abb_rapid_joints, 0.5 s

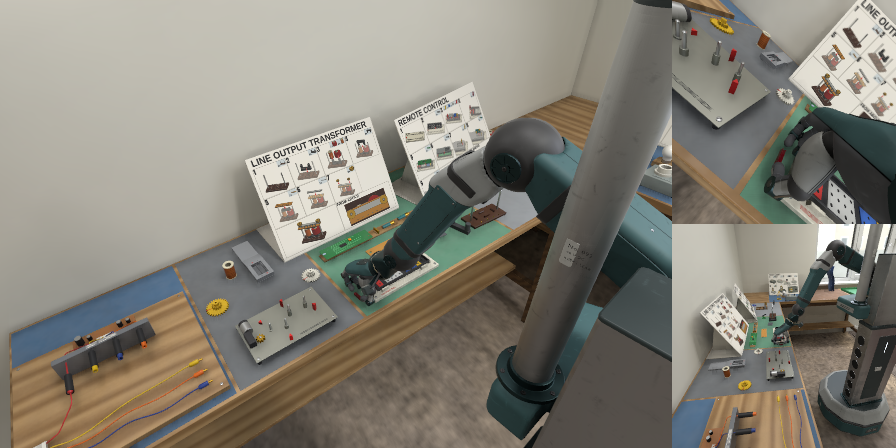R joints -94 57 96 -10 7, -2 615 3, -7 0 -100, 3 100 0, 18, tips 17 24 107, 17 69 108, 6 44 74. Torso joints 646. Base. Camera -454 69 785, 47 64 -61, 77 -63 -6
MoveAbsJ [-94.0,56.5,95.9,-9.8,7.0], vmax, fine, tool0;
g_MoveTo 17.6;
Set_thumb [17.3,23.8,106.7];
Set_index [17.4,69.3,107.6];
Set_middle [6.2,43.6,74.0];
Set_torso [646.4];
Set_base [0.0,0.0,0.0];

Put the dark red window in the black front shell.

MoveAbsJ [-93.9,56.8,95.8,-10.1,7.3], vmax, fine, tool0;
g_MoveTo 18.1;
Set_thumb [17.3,23.2,107.3];
Set_middle [6.2,43.6,74.2];
